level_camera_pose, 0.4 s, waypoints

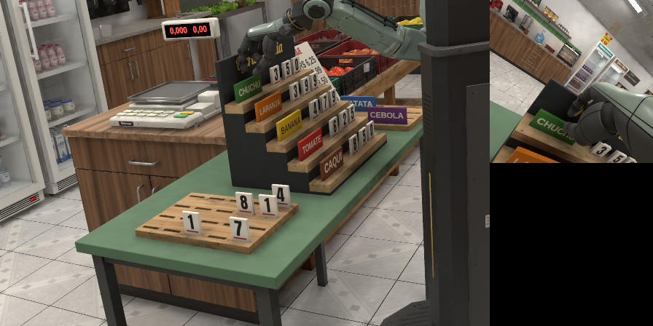R -6 310 1661, -27 93 24, -70 -36 61, 0, tips 24 56 146, 27 93 150, 7 40 110, -13 45 71. Base. Camera 1391, -4 32 95, 99 13 0
R498577665473593524430464561000t500500500i500500500m500500500r500500500 B500500500

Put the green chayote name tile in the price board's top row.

R500575664t497496501i500501500m500501499r500500501
